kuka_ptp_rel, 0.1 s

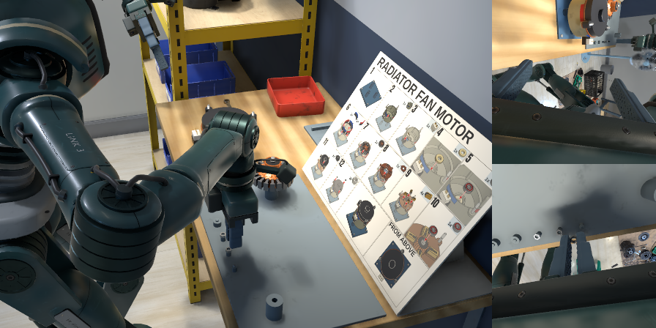R joints 78 77 -93 131 -102 80 -126, 322 -296 72, 0 1 -100, 1 -100 -1, 9. L joints 128 113 -131 134 -59 64 -172, 289 246 179, 19 -79 -59, -24 -62 75, 110. Torso joints 429. Base. Camera 139 -965 711, 24 78 -57, 96 -29 1

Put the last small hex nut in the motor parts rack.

R: PTP_REL {A1 -1.00, A2 0.35, A3 -0.57, A4 -0.47, A5 -0.97, A6 -1.24, A7 -0.30}
R: GRIP(6.8)
